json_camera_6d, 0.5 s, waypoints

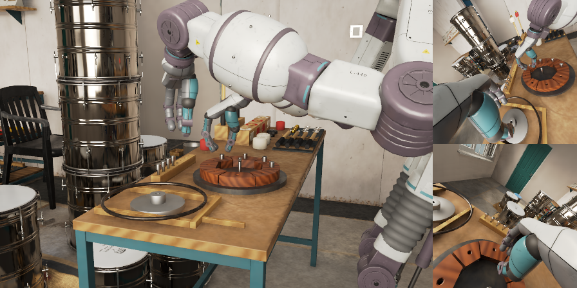R 14 5 1292, 0 97 22, -94 -7 32, 25, tips 21 35 153, 34 80 155, 9 80 154. L -81 -43 987, 0 97 22, 33 21 -92, 50, tips 21 -23 153, 29 -93 154, 6 -93 154. Camera 390, 1 -98 -22
{"right": {"position": [0.014, 0.005, 1.292], "rotation": [-0.332, 0.212, -0.919, -0.943, -0.074, 0.323], "gripper": 0.025, "thumb": [0.021, 0.035, 0.153], "index": [0.034, 0.080, 0.155], "middle": [0.009, 0.080, 0.154]}, "left": {"position": [-0.081, -0.043, 0.987], "rotation": [0.942, -0.072, 0.327, 0.334, 0.211, -0.919], "gripper": 0.050, "thumb": [0.021, -0.023, 0.153], "index": [0.029, -0.093, 0.154], "middle": [0.006, -0.093, 0.154]}}

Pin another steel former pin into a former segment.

{"right": {"position": [-0.114, 0.005, 1.319], "rotation": [-0.331, 0.207, -0.921, -0.944, -0.081, 0.321], "gripper": 0.024, "thumb": [0.021, 0.036, 0.153], "index": [0.034, 0.081, 0.155], "middle": [0.009, 0.080, 0.154]}, "left": {"position": [-0.081, -0.043, 0.987], "rotation": [0.942, -0.073, 0.326, 0.334, 0.211, -0.918], "gripper": 0.050, "thumb": [0.022, -0.023, 0.153], "index": [0.029, -0.092, 0.154], "middle": [0.005, -0.094, 0.154]}}
